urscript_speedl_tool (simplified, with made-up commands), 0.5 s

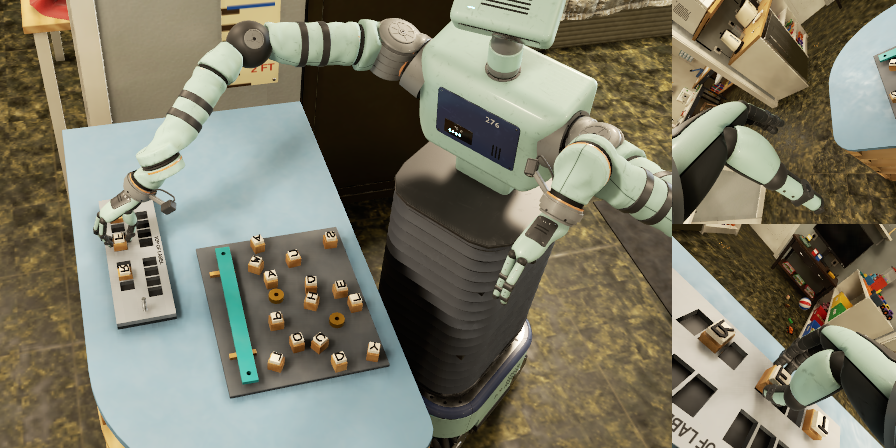R -336 1263 1140, 1 100 -4, -95 -1 -30, 21, tips 13 23 104, 18 56 105, 3 56 105. L 352 972 842, 0 100 0, 63 0 78, 81, tips 13 10 103, 18 -89 104, 3 -90 105. Base. Camera 1308, 5 72 69, 100 -8 0

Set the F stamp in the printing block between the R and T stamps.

right: speedl(in_tool([-0.002, -0.002, 0.005, 0.00, 0.00, 0.00]), a=5)
right: rq_move(236)
right: set_thumb([0.000, 0.000, 0.000])
right: set_index([0.000, 0.000, 0.000])
right: set_middle([0.000, 0.000, 0.000])
left: speedl(in_tool([0.000, 0.000, 0.000, 0.00, 0.00, 0.00]), a=5)
left: rq_move(0)
left: set_thumb([0.000, 0.000, 0.000])
left: set_index([0.000, 0.000, 0.000])
left: set_middle([0.000, 0.000, 0.000])
set_base([0.000, 0.000, 0.000])
